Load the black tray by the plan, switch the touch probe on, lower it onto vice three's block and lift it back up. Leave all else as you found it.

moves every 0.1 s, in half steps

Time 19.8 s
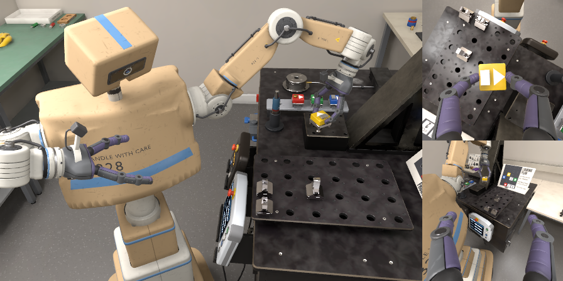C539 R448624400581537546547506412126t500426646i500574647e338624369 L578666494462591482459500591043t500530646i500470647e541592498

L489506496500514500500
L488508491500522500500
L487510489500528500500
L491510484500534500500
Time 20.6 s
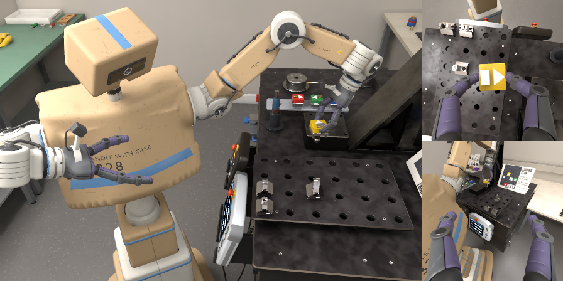C539 R448624400581537546547506412126t500426646i500574647e338624369 L576671488458591500500500600043t500530646i500470647e542592488

L508502475498538499500
L510500476498540499500
L510500476499540497500
L511500477501538498500
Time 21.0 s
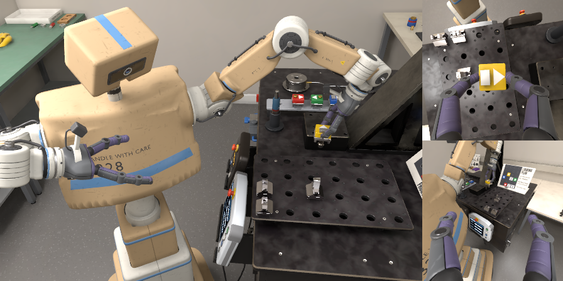C539 R448624400581537546547506412126t500426646i500574647e338624369 L578672483459591511528500596043t500530646i500470647e542593479

L511502477500538500500
L513504479500540500500e511524455
L513504479498540499500e515530456
L513504479498538499500e515534461
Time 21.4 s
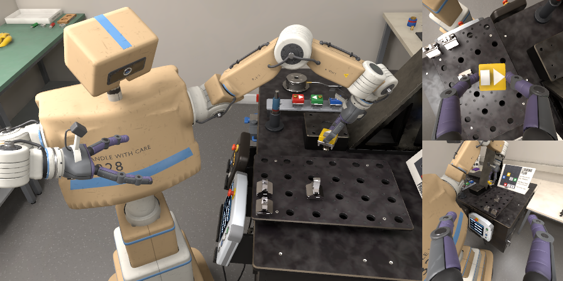C539 R448624400581537546547506412126t500426646i500574647e338624369 L581674479463591521551500586043t500530646i500470647e544596471

L512506481500538500500e511532461
L511510483500540500500e510528465
L511510483500540500500e507524472
L510512485500540500500e502516479
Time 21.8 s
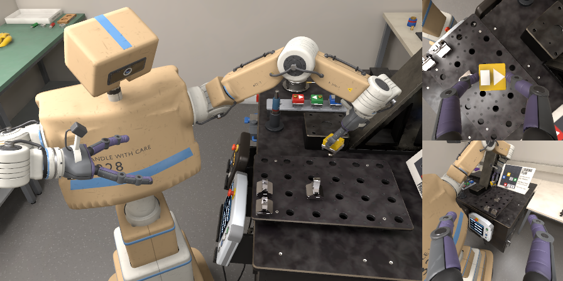C539 R448624400581537546547506412126t500426646i500574647e338624369 L585677474472591531575501567043t500530646i500470647e546601465

L510514487500540500500e500510485
L508518490500540500500
L509518493500538500500
L509522493499540497500e505504504
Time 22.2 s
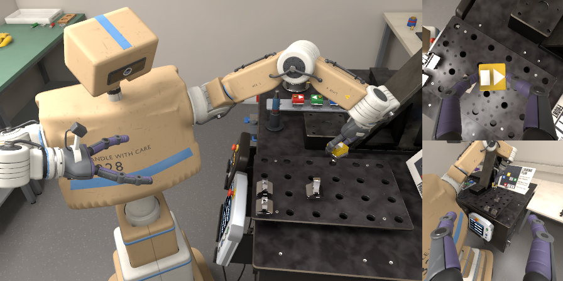C539 R448624400581537546547506412126t500426646i500574647e338624369 L588682472481591538590501543043t500530646i500470647e546602463

L507522494499540497500e508506512
L503526497498540499500e510504513
L503526499500538500500e509504516
L501530503500536500500e513508520
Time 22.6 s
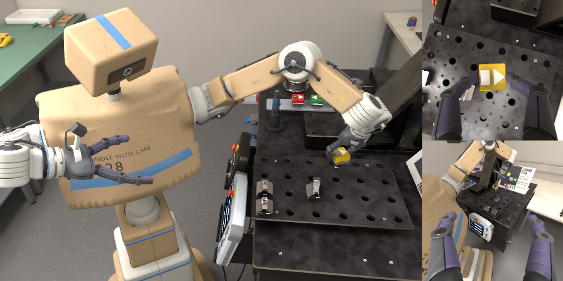C539 R448624400581537546547506412126t500426646i500574647e339624369 L590688471493591541599501515043t500530646i500470647e547603467

L500528504500534500500
L500524504498530499500
L498520506498524499500
L496514505498518499500e509510514
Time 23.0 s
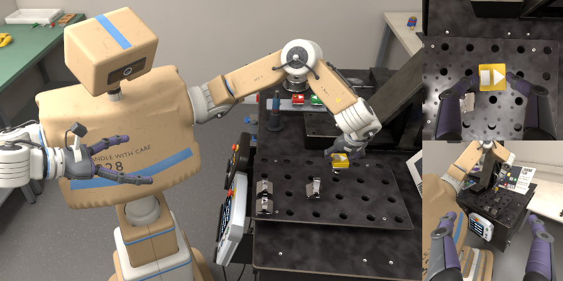C539 R448624400581537546547506412126t500426646i500574647e338624369 L591695472502591542600501494043t500530646i500470647e549603472

L497508503501512498500e509512510
hold
L497496503500502500500
hold
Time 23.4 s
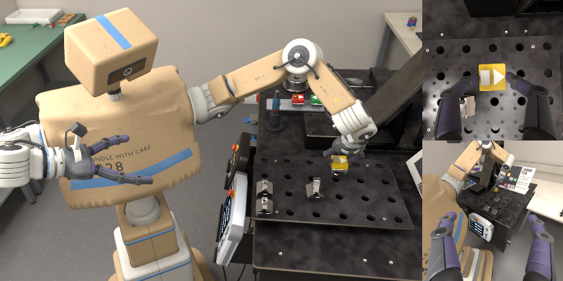C539 R448624400581537546547506412126t500426646i500574647e339624369 L591696472504591542599501488043t500530646i500470647e551604474

hold
hold
hold
L496492500
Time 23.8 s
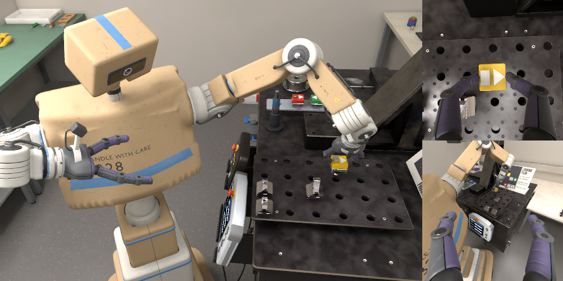C539 R448624400581537546547506412126t500426646i500574647e338624369 L591696472504591541599501488043t500530646i500470647e551604474

hold
hold
L497492501
hold
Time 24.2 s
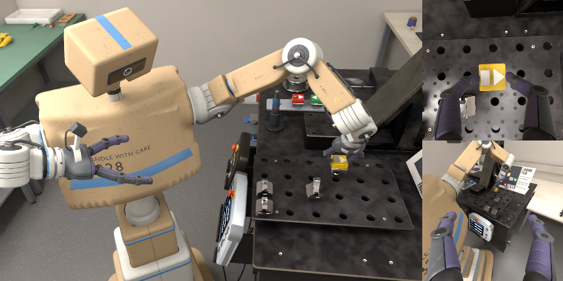C539 R448624400581537546547506412126t500426646i500574647e338624369 L591696472504591541599501488043t500530646i500470647e550604474

hold
L498506499
L500516500
L499524502501502498500
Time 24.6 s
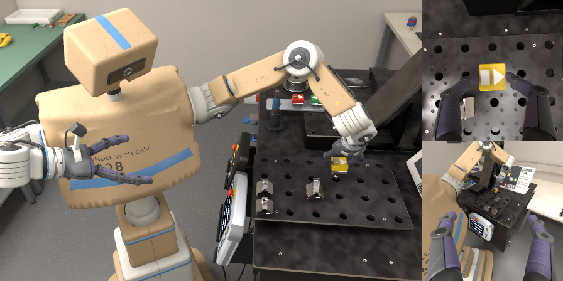C539 R448624400581537546547506412126t500426646i500574647e339624369 L592699472505591542599501488043t500530646i500470647e551606473

L499528502
L496530500500500500500
L496530500
L496524500t500488496
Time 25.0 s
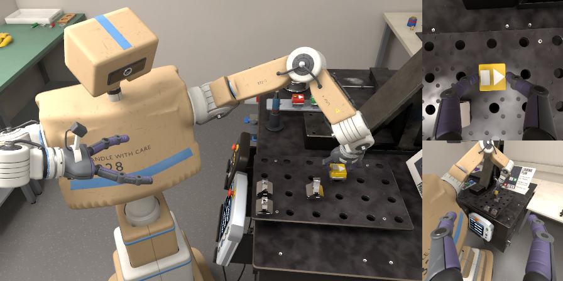C539 R448624400581537546547506412126t500426646i500574647e338624369 L592706472505591542599501488043t500530646i500470647e553610472

L497516501
L497508501
L497504501t500487497i500519495
Lt500486496i500521494
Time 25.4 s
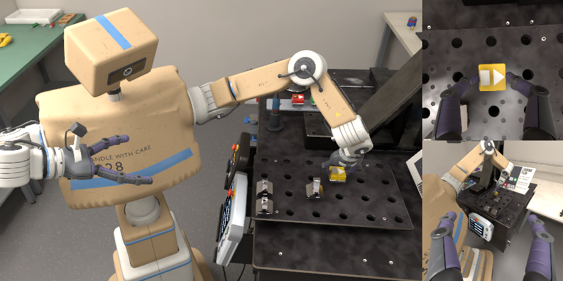C539 R448624400581537546547506412126t500426646i500574647e338624369 L592709472505591542599501488043t500530646i500471647e554612472

L496496500t500485496i500522494
hold
Li500521494
L497498503t500489497i500516496
Lt500496499i500506499
Lt500501500i500499500
Lt500503500i500497500
L497498501t500505500i500495500
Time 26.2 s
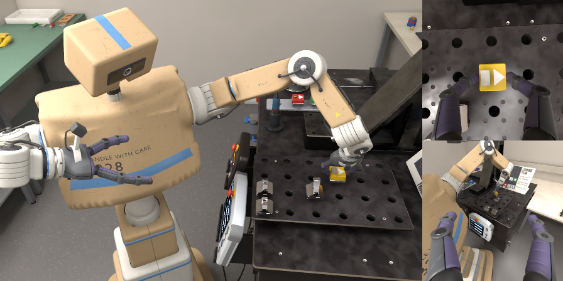C539 R448624400581537546547506412126t500426646i500574647e339624369 L592709472505591542599501487047t500532646i500468647e554612472

Lt500512500i500488500
Lt500510500i500490500
Lt500506500i500493500
Lt500501500i500498500
hold
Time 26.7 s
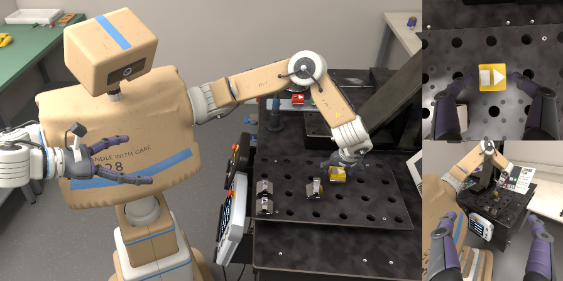C539 R448624400581537546547506412126t500426646i500574647e339624369 L592709472505591542599501487067t500542646i500459647e554612472

L497494501
L497478503
L497460503500502500500
L497452503500508500500
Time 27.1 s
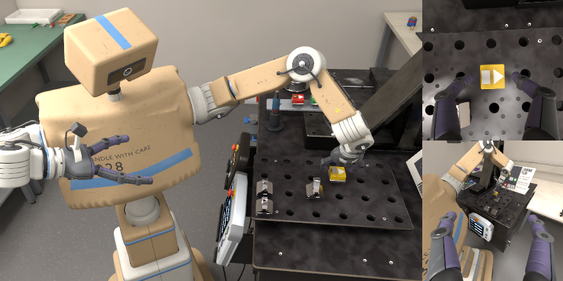C539 R448624400581537546547506412126t500426646i500574647e339624369 L592706472505591542599500487067t500542646i500459647e553610473

L501456509500516500500
L510464517498526499500
L519470529497534501500
L525472540497538501500
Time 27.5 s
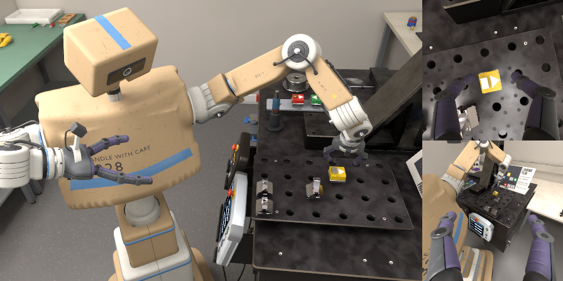C539 R448624400581536546547506412126t500426646i500574647e339624369 L594698475512591539595500470067t500542646i500459647e551604479

L530472549498538499500
L532472556498540499500
L531472557499538502500
L530472555499538502500
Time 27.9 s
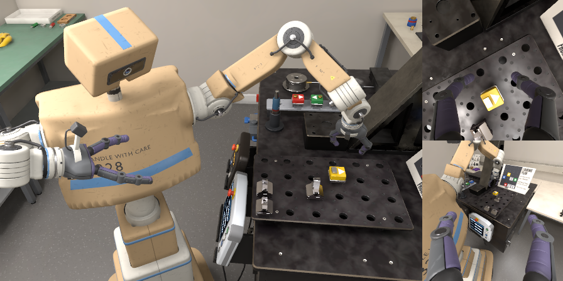C539 R448624400581536546547506412126t500426646i500574647e339624369 L603693487522592532582501442067t500542646i500459647e549599490

L528470554500538500500
L518474546500534500500
L512478535500528500500
L508482524500522500500
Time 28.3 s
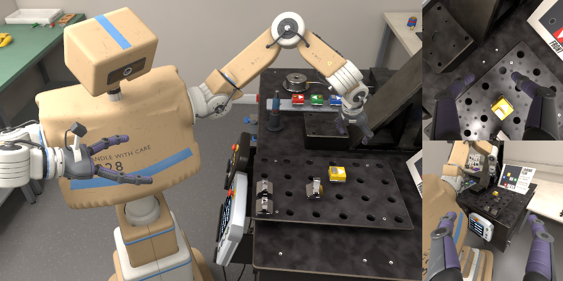C539 R448624400581537546547506412126t500426646i500574647e339624369 L607688495528593525566501425067t500542646i500459647e545596499

L502486516498516499500
L499492508
L499494504500504500500
L497496501
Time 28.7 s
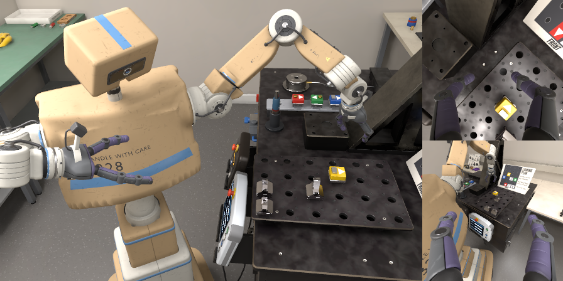C539 R448624400581537546547506412126t500426646i500574647e339624369 L608687496529593523561501421067t500542646i500459647e544596502

L497496501500500500500
B499500500
B492502504
B479506512
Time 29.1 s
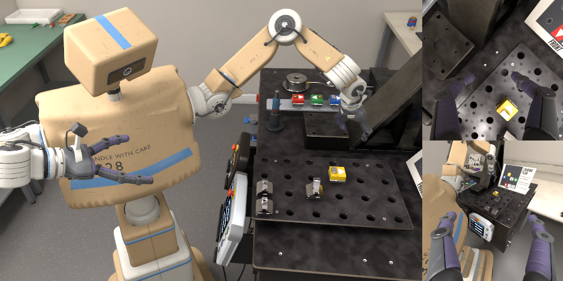C539 R448625400581536546548506412126t500426646i500574647e339624370 L608687497529593524562501422067t500542646i500459647e543596504

B465509521
B453512527
B445514531
B441514533
